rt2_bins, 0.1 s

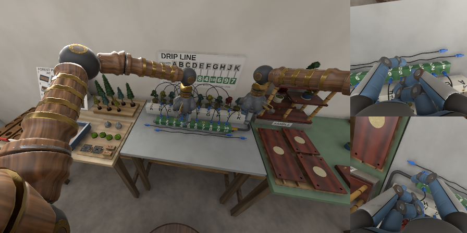R 754 -320 135, -3 -8 -100, 31 95 -9, 0, tips 0 33 124, 22 0 179, 0 -27 67, -23 0 179. L 694 64 123, -6 6 -100, -61 78 8, 0, tips 0 -33 125, 22 0 179, 0 27 67, -22 0 179. Base. Camera 120 12 700, 72 12 -68, 16 -99 0

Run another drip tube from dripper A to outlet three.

0 123 128 124 114 132 136 255 128 128 128 128 128 128 128 128 128 128 128 128 128 143 125 140 137 113 255 128 128 128 128 128 128 128 128 128 128 128 128 128 128 128
